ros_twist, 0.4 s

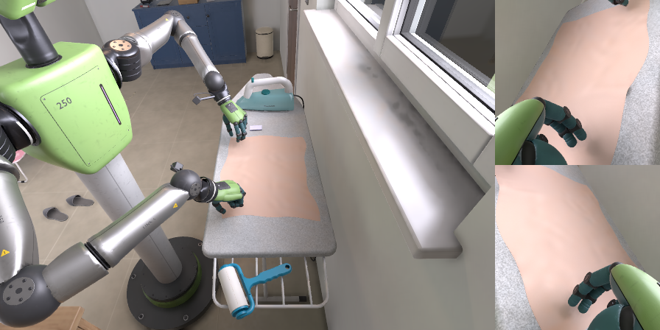R 479 26 905, 0 1 -100, 48 88 1, 31, tips 15 25 124, 23 71 125, 6 71 125, -10 40 66, -21 39 59. L 351 351 908, 2 -1 -100, -91 42 -2, 35, tips 15 -22 124, 24 -72 125, 7 -72 125, -10 -40 66, -21 -39 60. Camera 770 -387 1547, -33 64 -69, 92 38 -8

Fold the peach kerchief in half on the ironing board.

right_twist: {linear: {x: 0.000, y: 0.000, z: 0.001}, angular: {x: 0.00, y: 0.00, z: 0.00}}
right_gripper: {position: 0.035}
right_thumb: {thumb_x: 0.000, thumb_y: 0.000, thumb_z: 0.000}
right_index: {index_x: 0.000, index_y: 0.000, index_z: 0.000}
right_middle: {middle_x: 0.000, middle_y: 0.000, middle_z: 0.000}
right_ring: {ring_x: 0.000, ring_y: 0.000, ring_z: 0.000}
right_little: {little_x: 0.000, little_y: 0.000, little_z: 0.000}
left_twist: {linear: {x: 0.000, y: -0.001, z: -0.007}, angular: {x: 0.00, y: 0.00, z: 0.00}}
left_gripper: {position: 0.035}
left_thumb: {thumb_x: 0.000, thumb_y: 0.000, thumb_z: 0.000}
left_index: {index_x: 0.000, index_y: 0.000, index_z: 0.000}
left_middle: {middle_x: 0.000, middle_y: 0.000, middle_z: 0.000}
left_ring: {ring_x: 0.000, ring_y: 0.000, ring_z: 0.000}
left_little: {little_x: 0.000, little_y: 0.000, little_z: 0.000}
